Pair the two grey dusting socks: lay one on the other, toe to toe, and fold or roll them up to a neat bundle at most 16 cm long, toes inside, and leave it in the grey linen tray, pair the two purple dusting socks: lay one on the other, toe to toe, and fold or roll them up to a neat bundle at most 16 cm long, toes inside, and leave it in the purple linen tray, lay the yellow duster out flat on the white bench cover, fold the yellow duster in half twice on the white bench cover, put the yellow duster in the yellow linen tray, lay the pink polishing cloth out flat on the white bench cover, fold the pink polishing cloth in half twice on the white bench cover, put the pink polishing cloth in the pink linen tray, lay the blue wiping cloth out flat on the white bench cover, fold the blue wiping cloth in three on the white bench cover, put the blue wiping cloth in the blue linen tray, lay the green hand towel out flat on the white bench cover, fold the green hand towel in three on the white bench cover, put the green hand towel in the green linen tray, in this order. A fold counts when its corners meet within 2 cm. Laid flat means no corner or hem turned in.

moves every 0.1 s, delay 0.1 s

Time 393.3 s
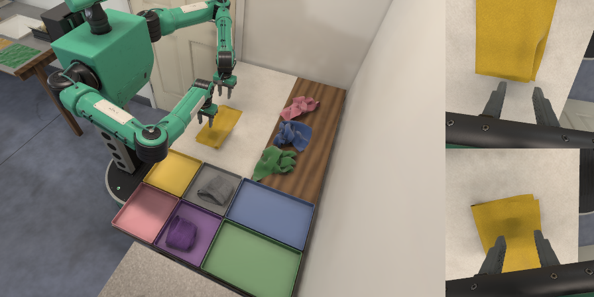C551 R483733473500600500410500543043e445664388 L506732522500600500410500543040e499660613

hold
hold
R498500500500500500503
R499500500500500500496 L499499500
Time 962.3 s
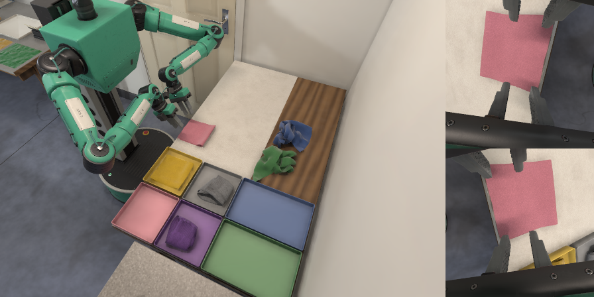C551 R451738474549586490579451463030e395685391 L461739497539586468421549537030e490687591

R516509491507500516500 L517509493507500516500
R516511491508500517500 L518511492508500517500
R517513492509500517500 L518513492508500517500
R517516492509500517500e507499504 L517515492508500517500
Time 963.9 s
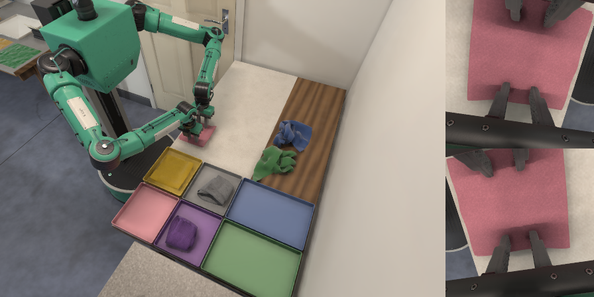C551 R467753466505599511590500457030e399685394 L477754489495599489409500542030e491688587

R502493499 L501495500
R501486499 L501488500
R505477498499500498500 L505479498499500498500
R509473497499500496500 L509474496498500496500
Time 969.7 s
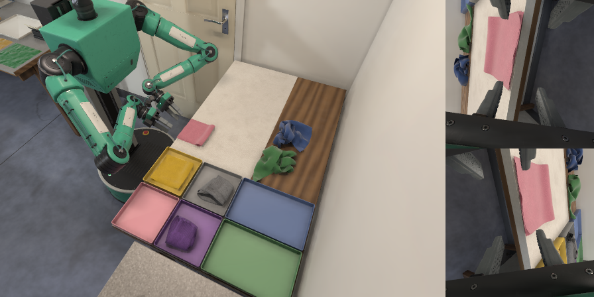C551 R437749480580555476550417476050e397703402 L447750503570555454450583524047e482706583

R522480490508500517480 L521480490508500517492
R528483487508500518500e498464480 L528481487508500517500e515464514
R532486485508500517489e498464483 L533485485508500517492e514464514
R537489483508500517500e498468486 L537489484508500518500e511468513
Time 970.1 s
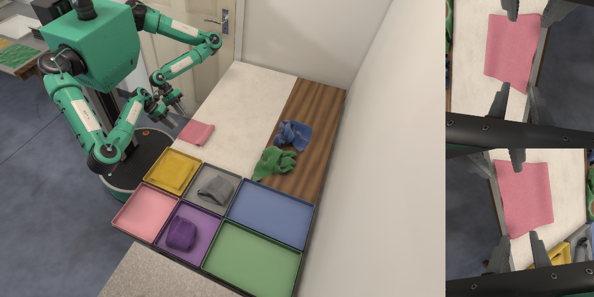C551 R446741476564575483569435468030e396690394 L456742499554575462432566532030e488693588

R540492481509500517492e499473490 L540492483508500518492e508473510
R541497480509500517500 L541496481508500517500
R539502481509500517495 L541502481508500517495
R536508483509500518500 L537508482508500518500
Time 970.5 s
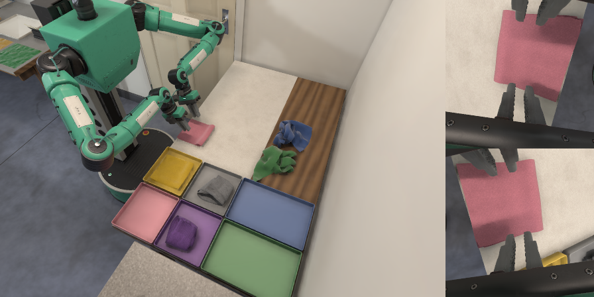C551 R463738468543590493582458461014e396679390 L473739491533590471418542538014e492682592

R532512485509500517500 L533511484507500518500
R525516488508500516500 L526515487507500516500
R518519491507500515500 L519518491507500515500
R510520495505500512500 L509520495506500512500
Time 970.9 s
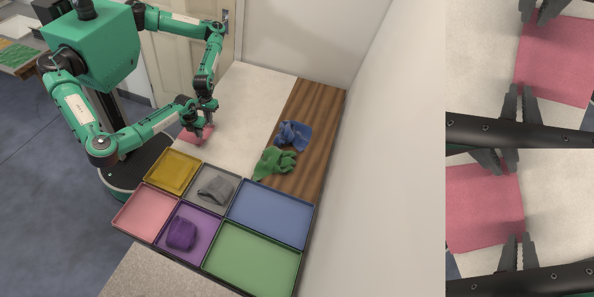C551 R477743461519598505589485457008e401678393 L488744484509598482410516542009e493680586

R504519498504500509503 L503519499504500509503
R500516500502500505503 L499516501502500505503
R499512501501500501495 L499513501501500501495
R499508501 L499509500
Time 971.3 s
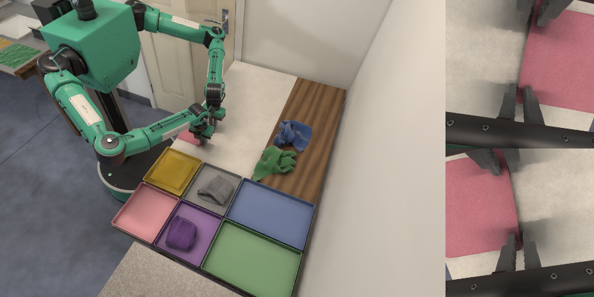C551 R480751460505599511590501457011e404682397 L491752483495599489409500542012e491684582

R499504499 L499505500
R497503500 L498503502
R495503502 L496503503
R493502504 L493503504e501499502
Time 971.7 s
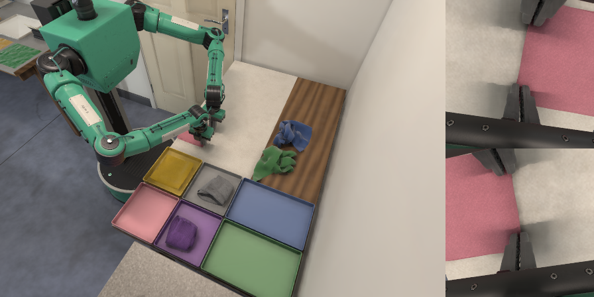C551 R480753460505599511590500457003e404683398 L490754483495599489409500543004e491685581

R491502504e499499499 L491503504
R489502505 L490502505500500500500
R488502505 L489502506
R489502505 L489503506
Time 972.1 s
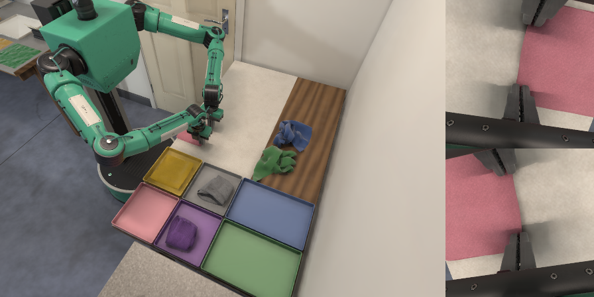C551 R477753461505599511590500457003e403682397 L488754484495599489409501542003e491684582

R491502504 L490503505
R494502502
R496502501
L497503502
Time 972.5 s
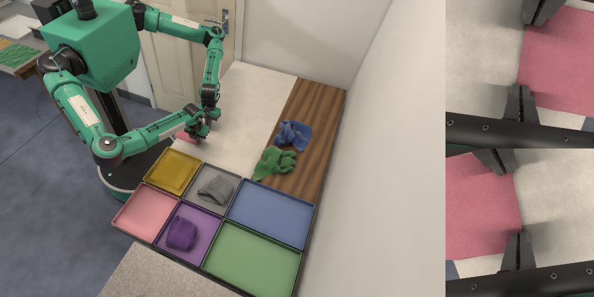C551 R474753462506599511590500457003e402683396 L485754486496599488409501542003e491685584

hold
R497502501
R496502502 L496503502
R494502502 L494503503
R493502502 L493503503
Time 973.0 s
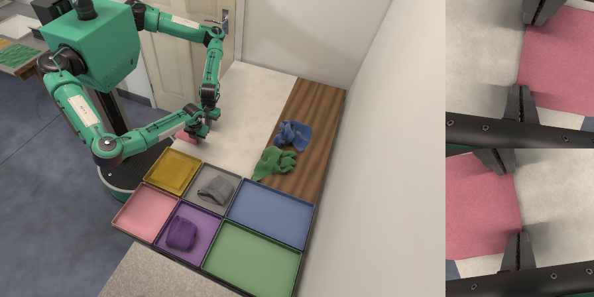C551 R474753463506599511590500457003e402683396 L484754486495599488409501542003e491685584

R494501502500500500505 L494502503500500500505
R496496502 L495498502
R497491502499500499507 L496492502499500499506
R496483502497500495500 L494484503498500495500
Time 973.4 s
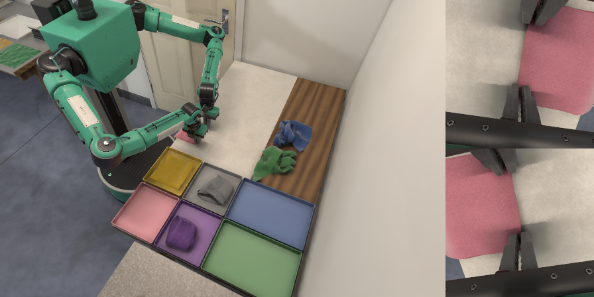C551 R472752463506599511590500457011e401683395 L483753486496599488409501542011e491685585

R493477503495500491508 L492477504496500491508
R487475506494500488500 L486475506494500488500
R482476508494500486508 L482476508493500486508
R477479511493500485500 L477479511493500485500
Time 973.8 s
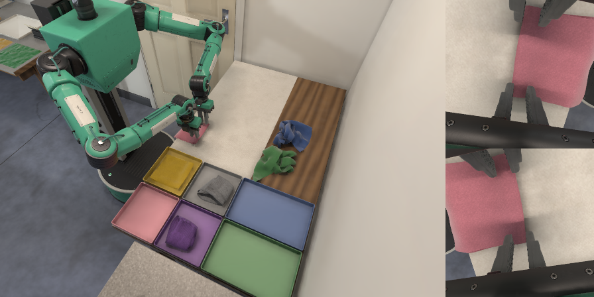C551 R469743465519598504589484458027e399679392 L479744488509598482411516542027e492682588

R474484513492500485507 L474483513493500485508
R471490514492500485500e497501498 L470490514493500484500
R469494515493500484507e498505500 L468494515493500484507
R468499515493500484500 L467500515493500485500
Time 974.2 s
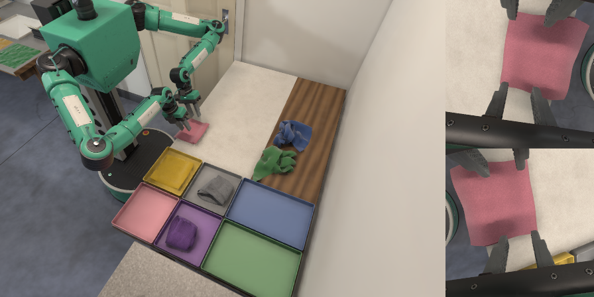C551 R458737470541591494583460461041e396678390 L468738494531591472417540539042e492681592

R468504515492500485505 L468505515493500485505
R470509514492500485500 L470511515493500484500e493523489
R472513513492500484504 L474514514492500483503e492525487
R476517511492500483500 L478517511492500483500
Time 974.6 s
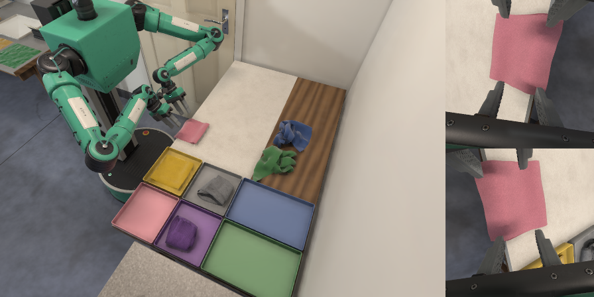C551 R445740476560578485571439466051e397685393 L455741500550578463429562533050e490689589

R480519510492500483500 L480518509492500483500
R485519508492500483500 L485517506492500483500
R489517506493500485500 L489515504493500485500
R494510504495500490500 L494509502496500490500
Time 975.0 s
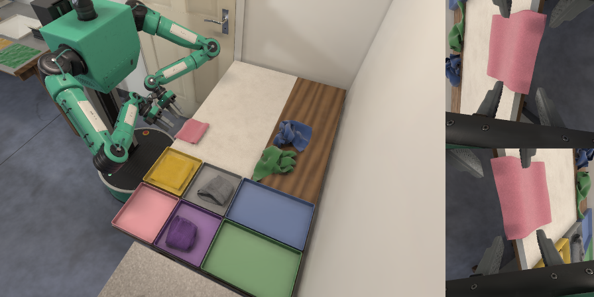C551 R437749480579557476552418475050e398701402 L447749503568557454448582524050e484703582

hold
L499500501
hold
R500500500500500500507 L500501500499500500508
R506505498499500497500 L506505499498500497500e498503508
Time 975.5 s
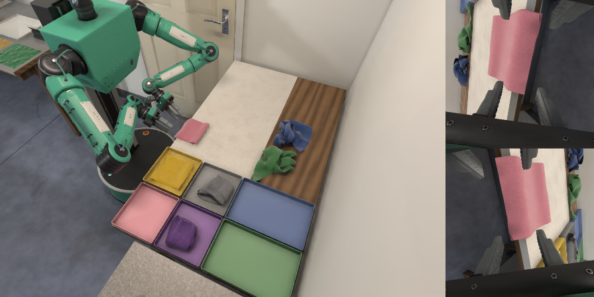C551 R437749480581554475549416477051e399703403 L447750503570554453451584523050e483705581

R512510496497500493500e496505501 L513510498497500493500e494510514
R514513496496500492500e489513500 L514514496497500492500e491515517
R513514495496500493500e483517498 L512514494496500493500e490516515
R514510493497500494500e483513496 L513510493497500494500e495508509
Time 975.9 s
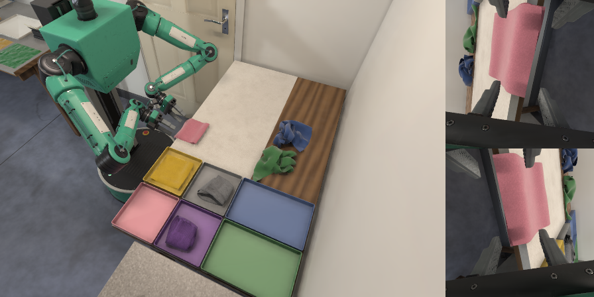C551 R441753479584547473543412479057e397706404 L451754502574547452457588520058e481709586

R515505492498500495500e489505495 L515505492498500495500
R515501492e497497495 L516501492
R514499493e501493495 L515498493
R509493496 L510492496
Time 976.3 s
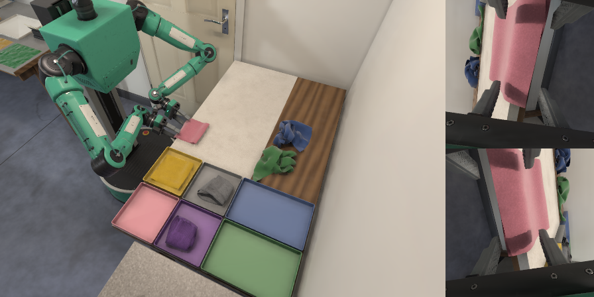C551 R447756476587541472537409482057e392709402 L457757499577540450463591517058e480710588

R503487500 L503487499
R498483501 L499484500
R497483501 L498483500
R498485500 L498484501
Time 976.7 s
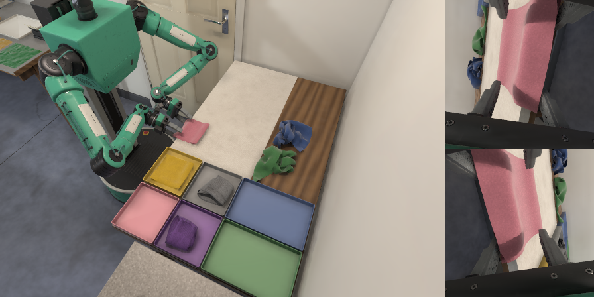C551 R449751475587541472537409482057e393706401 L460752498577540450463591517058e482707588

R498487500 L498487501
R499491501 L498492501
R499496501e503496500 L499496500
hold
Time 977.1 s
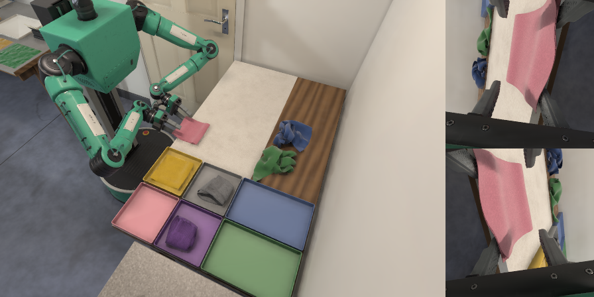C551 R449747475587541472537409482057e393705400 L460748498577540450463591517058e482706588

hold
hold
R498502501500500500488 L498502501500500500488
R497505502500500500476 L496505502499500500476
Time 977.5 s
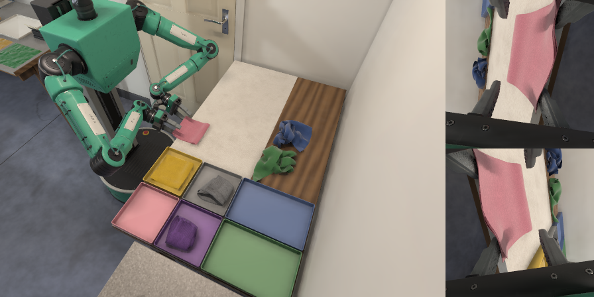C551 R449747475587541472537409482057e394704400 L460748498577540450463591517057e482706588

R497507502 L496506502
R497506502500500500488 L496506502500500500488e500501498
R497506502 L497506501
R496506501500500500490 L497506501500500500490
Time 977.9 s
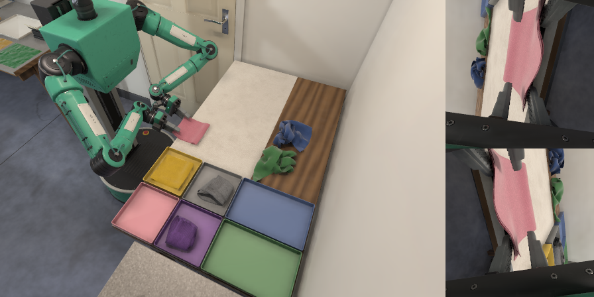C551 R448750475587541472537409482021e393705401 L458750499577540450463591517022e481707588

R496505501 L497505502
R497504501500500500496 L496504502500500500496
R498503502 L497503501
R498503501 L497503501
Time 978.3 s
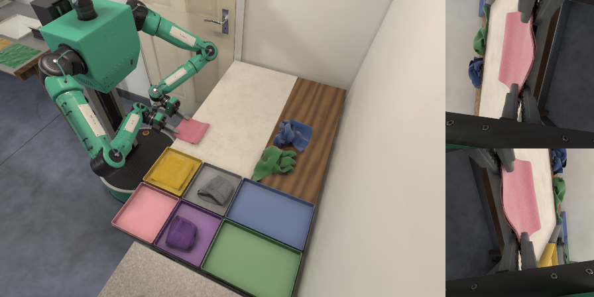C551 R447752476587541472537409482005e392707401 L457753499577540450463591517006e481708588

hold
hold
hold
R499499501500500500495 L500499501500500500495
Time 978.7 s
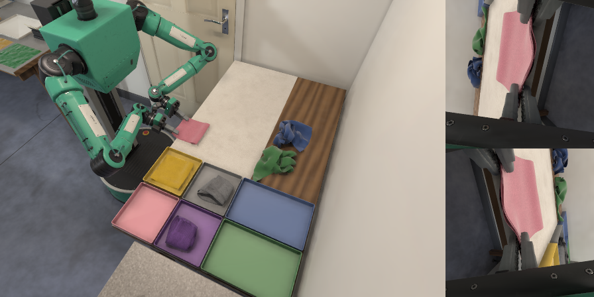C551 R447753476587541472537409482005e392708402 L457754499577540450463591517006e480709588

hold
L499501501
hold
hold
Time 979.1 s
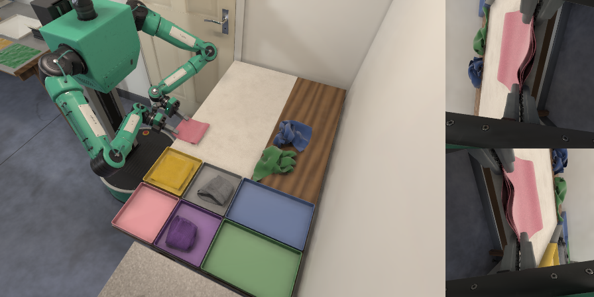C551 R447753476587541472537409482003e392708402 L457753499577540450463592517003e480709588

hold
R500494500501500501500 L500495500502500502500
R502488500502500503500 L501488499502500504500
R503482499502500505500e505485493 L503482499503500506500
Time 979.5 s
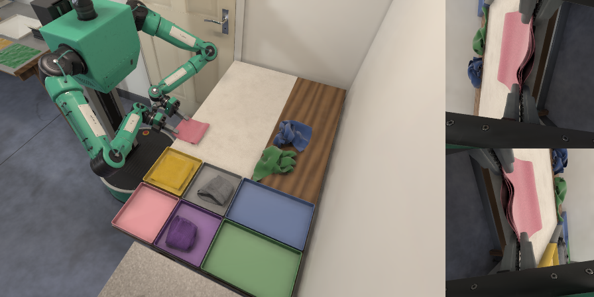C551 R447752476587542473538409481003e392707402 L457752499576542451462591518003e481709588

R504478498503499507500e506482491 L505479499503500506500
R507474497504500508500e504479489 L507475497503500507500e511480503
R509473496504500509500e503478489 L508474496504500509500e511477503
R511471495505500510500e504474489 L510471494505500511500e512474503
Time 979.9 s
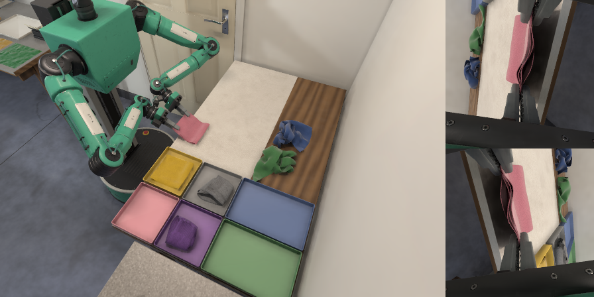C551 R449742475582552475547415477003e394701398 L460743498572551453453586522003e484703589

R512471495505500512500 L512472494506500511500e512475504
R513469494505500512500 L514470493506500512500e512472504
R514469493506500512500 L515469494506500512500
R514469492506500513500 L514469494505500513500
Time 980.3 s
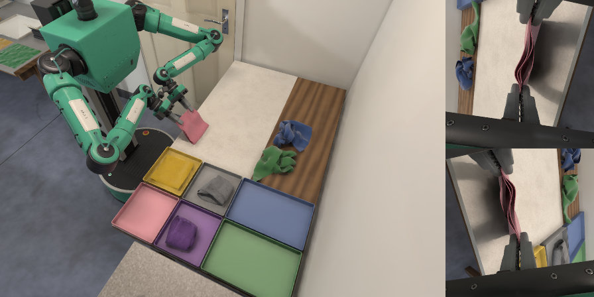C551 R455730472572566479561426472003e396690394 L465731495562566458440574529003e489692590

R514469492506500513500 L513469493506500513500
R513471493506500512500 L512471493506500513500
R512474494506500511500 L511473494505500512500
R510477494505500511500 L511476495505500510500
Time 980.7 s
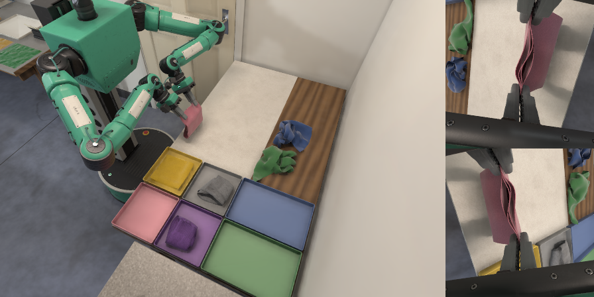C551 R462717469557581487574442465003e397676390 L472718492546581464426557535003e493679592

R509480496505500510500 L509479497504500509500
R507482497504500508500 L508482497504500508500
R505486498503500506500 L506486498503500506500
R503491499 L503491499
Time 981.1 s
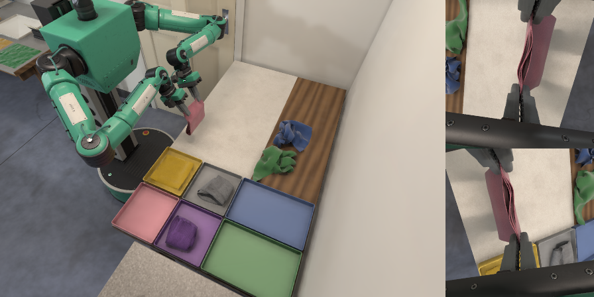C551 R465710467547588492580454462003e398671389 L476710491536588469420547538003e494673591

hold
hold
hold
hold
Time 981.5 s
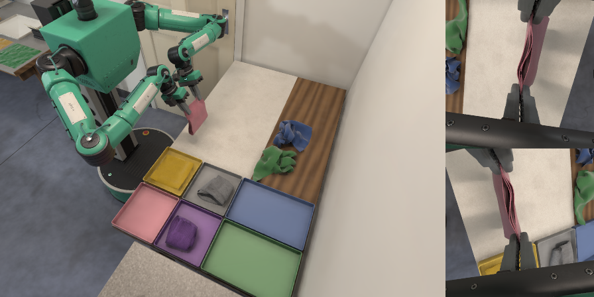C551 R465709467546588492581455462003e398671389 L476710490536588469420546538003e494673591

hold
hold
L499499500500500501500
hold
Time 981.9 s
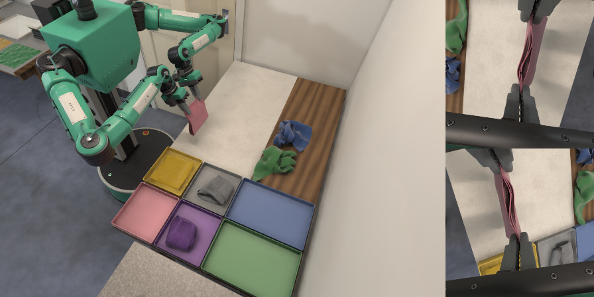C551 R465709467546588492581455462003e398671389 L476710490536588469420546538003e494673591

hold
hold
hold
hold
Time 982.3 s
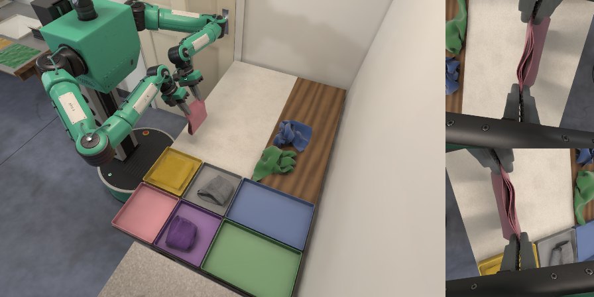C551 R465709467546588492581455462003e398671389 L476710490535588469419545538003e494673591

hold
hold
hold
hold
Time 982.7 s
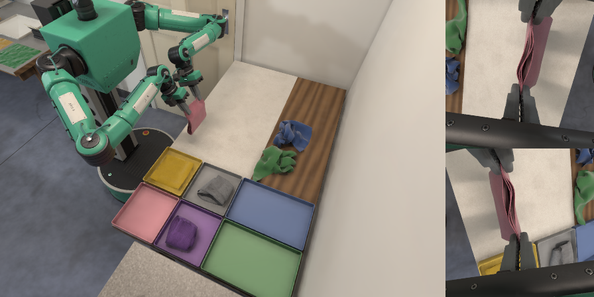C551 R465709467546588492581455462003e398671389 L476710490535588469419545538003e494673591

hold
hold
hold
hold
